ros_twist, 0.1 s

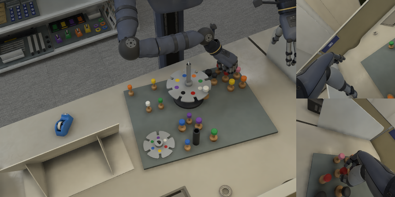R 400 136 74, 0 0 -100, 50 86 0, 13, tips 15 28 124, 15 68 125, 7 44 74, -10 40 66, -21 39 59. L 570 250 302, 0 0 -100, -100 0 0, 96, tips 15 12 123, 21 -106 124, 4 -106 125, -13 -107 122, -28 -104 102. Camera 1249 -313 1045, -63 6 -77, 21 97 -10

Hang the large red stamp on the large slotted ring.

right_twist: {linear: {x: 0.000, y: 0.000, z: 0.000}, angular: {x: 0.00, y: 0.00, z: 0.00}}
right_gripper: {position: 0.008}
right_thumb: {thumb_x: 0.000, thumb_y: 0.012, thumb_z: 0.000}
right_index: {index_x: 0.000, index_y: -0.010, index_z: 0.000}
right_middle: {middle_x: 0.000, middle_y: 0.000, middle_z: 0.000}
right_ring: {ring_x: 0.000, ring_y: 0.000, ring_z: 0.000}
right_little: {little_x: 0.000, little_y: 0.000, little_z: 0.000}
left_twist: {linear: {x: 0.000, y: 0.000, z: 0.000}, angular: {x: 0.00, y: 0.00, z: 0.00}}
left_gripper: {position: 0.096}
left_thumb: {thumb_x: 0.000, thumb_y: 0.000, thumb_z: 0.000}
left_index: {index_x: 0.000, index_y: 0.000, index_z: 0.000}
left_middle: {middle_x: 0.000, middle_y: 0.000, middle_z: 0.000}
left_ring: {ring_x: 0.000, ring_y: 0.000, ring_z: 0.000}
left_little: {little_x: 0.000, little_y: 0.000, little_z: 0.000}
